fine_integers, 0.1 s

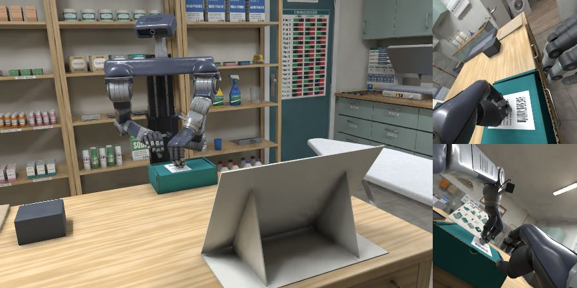R 385 -82 965, 82 8 -57, 57 6 82, 20, tips 15 29 125, 21 64 125, 4 65 125, -13 65 121, -28 67 109. L 503 -32 945, 2 -1 -100, -51 86 -2, 0, tips 13 -49 122, 21 -47 124, 4 -50 124, -13 -51 122, -28 -53 109. Base. Camera 1783 -248 1347, -93 27 -25, 29 96 -3
38468,-8215,96537,15734,17329,9016,2018,1476,2926,12473,2060,6423,12515,437,6464,12546,-1263,6491,12132,-2786,6669,10932,50341,-3187,94475,-8313,30145,-270,0,1268,-4866,12156,2079,-4668,12417,421,-4958,12395,-1255,-5093,12186,-2769,-5317,10893,0,0,0

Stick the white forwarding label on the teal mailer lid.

38641,-8246,96440,15759,17337,9018,2036,1485,2892,12481,2062,6416,12516,434,6456,12549,-1265,6483,12135,-2790,6650,10930,50122,-3153,93949,-8297,30334,-22,42,1861,-7075,10954,1904,-3410,11764,516,-4237,12113,-1256,-5089,12188,-2776,-5311,10893,18,1,1
